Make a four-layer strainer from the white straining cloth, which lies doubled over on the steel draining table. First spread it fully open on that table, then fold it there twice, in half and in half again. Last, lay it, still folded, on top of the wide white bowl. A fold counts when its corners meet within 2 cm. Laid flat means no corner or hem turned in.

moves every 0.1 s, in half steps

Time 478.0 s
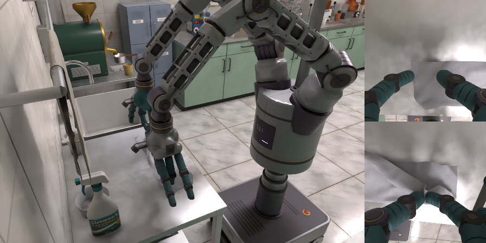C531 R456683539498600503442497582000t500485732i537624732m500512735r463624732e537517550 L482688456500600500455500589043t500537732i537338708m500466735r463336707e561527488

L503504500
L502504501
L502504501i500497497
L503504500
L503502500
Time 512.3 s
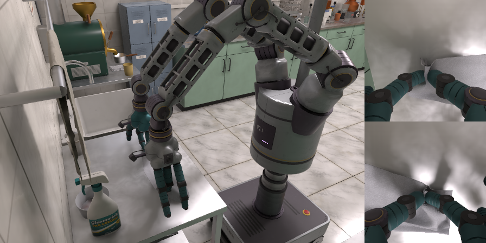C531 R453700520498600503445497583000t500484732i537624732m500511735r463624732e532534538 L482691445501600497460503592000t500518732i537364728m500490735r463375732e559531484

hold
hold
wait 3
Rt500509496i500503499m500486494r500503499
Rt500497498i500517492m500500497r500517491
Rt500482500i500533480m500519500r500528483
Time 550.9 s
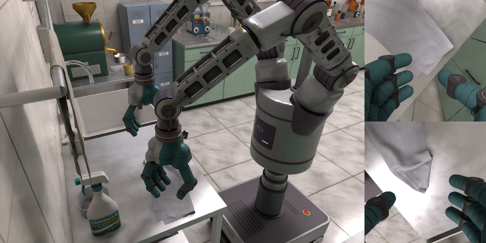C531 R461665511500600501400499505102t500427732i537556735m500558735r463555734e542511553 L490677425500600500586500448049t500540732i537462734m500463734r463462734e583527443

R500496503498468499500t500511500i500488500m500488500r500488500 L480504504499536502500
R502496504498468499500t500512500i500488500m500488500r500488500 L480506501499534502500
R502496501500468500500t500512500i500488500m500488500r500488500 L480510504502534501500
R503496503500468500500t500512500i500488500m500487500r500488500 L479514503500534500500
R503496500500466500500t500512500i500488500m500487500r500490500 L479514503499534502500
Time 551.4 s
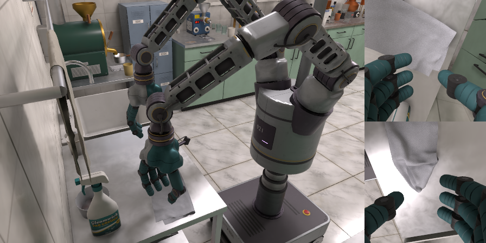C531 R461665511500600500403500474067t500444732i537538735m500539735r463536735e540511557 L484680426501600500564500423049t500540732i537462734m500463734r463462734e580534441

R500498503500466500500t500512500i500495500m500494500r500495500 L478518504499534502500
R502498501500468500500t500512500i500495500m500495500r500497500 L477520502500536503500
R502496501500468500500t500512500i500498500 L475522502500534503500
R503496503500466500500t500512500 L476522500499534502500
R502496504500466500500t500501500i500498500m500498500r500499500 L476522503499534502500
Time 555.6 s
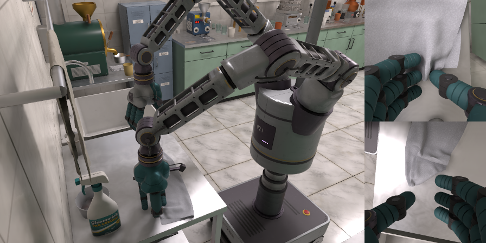C531 R461665511500600500424500435038t500465732i537531734m500531734r463532734e536512563 L474701426500600500524500403012t500523731i537480734m500482734r463482734e569555438

Lt500496500i500504500m500504500r500504500
Lt500496500m500504500r500504500
Lt500496500i500504500m500505500r500505500
Lt500496500
Lt500497501i500503501m500504501r500504501
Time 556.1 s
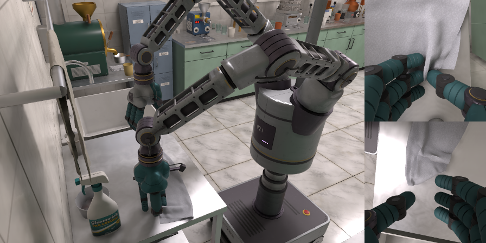C531 R461665511500600500424500435038t500465732i537531734m500531734r463532734e536512563 L474701426500600500524500403001t500517731i537485734m500488734r463487734e569555438

Lt500496501i500503501m500504500r500505500
Lt500501500i500504500m500505500r500505500
Li500505500m500501500r500506500
Li500505500r500504500
Li500505500m500500499
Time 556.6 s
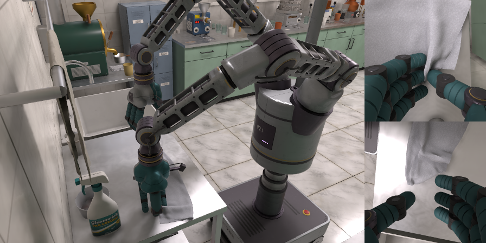C531 R461665511500600500424500435038t500465732i537531734m500531734r463532734e536512563 L474701426500600500524500403001t500519732i537491735m500489735r463494735e570555438

Li500505500
Lt500496499i500500499m500503499r500502499
Lt500492497i500501498m500506498r500504498
Lt500489496i500502498m500508498r500506497
hold
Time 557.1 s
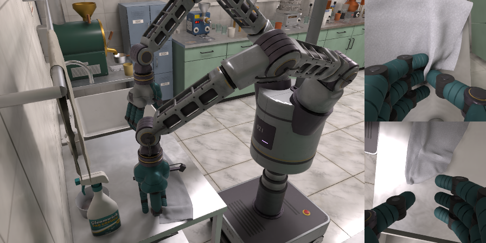C531 R461665511500600500424500435038t500465732i537531734m500531734r463532734e536512563 L474701426500600500524500403000t500517731i537495733m500489734r463499733e570555438

hold
L502504504
L501504508
L501504511
L501504511
L501504511
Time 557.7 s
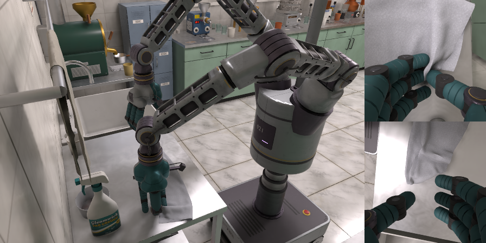C531 R461665511500600500424500435038t500465732i537531734m500531734r463532734e536512563 L474701427500600500524500403000t500517731i537496732m500489735r463501732e569555438

L501504511
L501504511
L502504510
L502504510
L501504508
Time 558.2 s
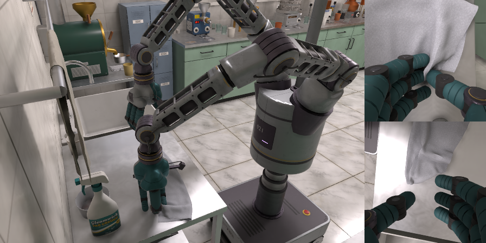C531 R461665511500600500424500435038t500465732i537531734m500531734r463532734e536512563 L473701429500600500524500403000t500517731i537496732m500489735r463501732e569554439

L499504510
L499504510
L501504511
L502504510
L502504510
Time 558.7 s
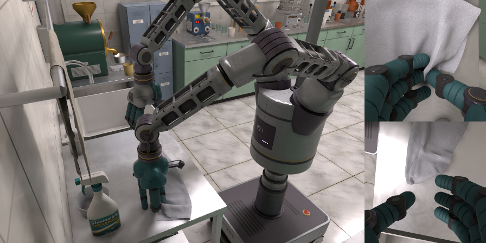C531 R461665511500600500424500435038t500465732i537531734m500531734r463532734e536512563 L473701431500600500524500403000t500517731i537496732m500489735r463501732e568554440

L501504508
L501504508
L501504508
hold
hold
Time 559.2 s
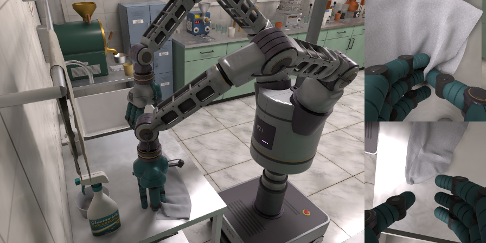C531 R461665511500600500424500435038t500465732i537531734m500531734r463532734e536512563 L472701432500600500524500403000t500517731i537496732m500489735r463501732e568554441

hold
L502502504
L502498504
L503490503
L503482503
L503470503
L503462503i500501500
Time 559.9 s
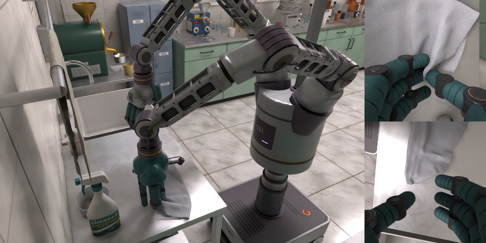C531 R461665511500600500424500435038t500465732i537531734m500531734r463532734e536512563 L473698432500600500524500403000t500516731i537496732m500488735r463501732e569552441

L502454501
L502446501
L502452501t500490496
L502474501
L502492501
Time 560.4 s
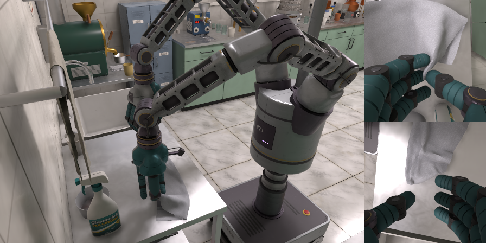C531 R461665511500600500424500435038t500465732i537531734m500531734r463532734e536512563 L473688432499600500524500403000t500516731i537497732m500488735r463501732e572546441

hold
hold
hold
hold
R500496500500494500500 L514476502500512500500
R497498497500486500500 L524456503500522500500
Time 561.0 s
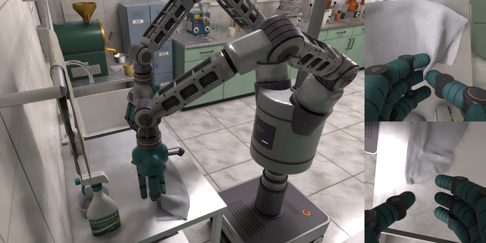C531 R460665510500600500425500434038t500465732i537531734m500531734r463532734e536512563 L474687433500600500521500402000t500515731i537497732m500488736r463501732e572545441

R498496493500484500500 L531444503500528500500
R498496490500484500500 L536448505500528500500
R496496486499484502500 L537454506501528498500
R496498486499484502500 L539460504501530498500
R496498486500486500500 L540468506500530497500
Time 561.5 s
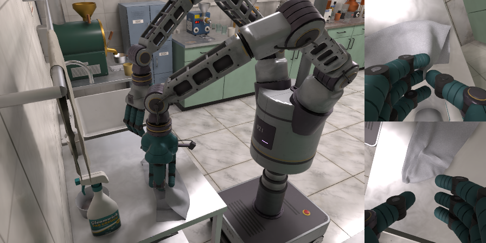C531 R459665508500600500436500423038t500465732i537531734m500531734r463532734e534514563 L482675433499600500494500400000t500515731i537497732m500488736r463501732e582533438

R497498485500486500500 L543476505500530497500
R499498480499486502500 L543484508503532497500
R498498477499486502500 L546490508503532497500
R497496473499486502500 L550496509501534498500m500510496
R498496469500486500500 L555498510501534498500
